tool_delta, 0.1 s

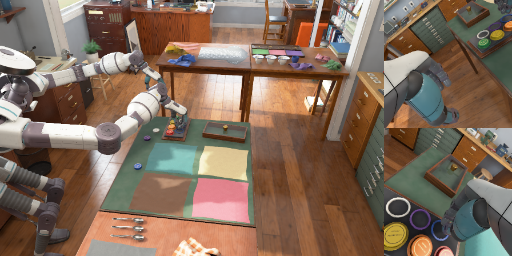R -77 978 1528, -1 100 0, 99 1 -16, 0, tips 21 51 153, 30 64 155, 6 61 153. L -259 924 1884, 0 100 1, -99 0 15, 54, tips 22 -21 154, 30 -95 155, 6 -96 154. Base. Camera 1849, 0 55 84, 100 0 0

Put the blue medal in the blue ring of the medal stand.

R500502512499501500500t502509497i500492497m500499499 L500500500500500500501t500500500i500500500m500500500 B500500500
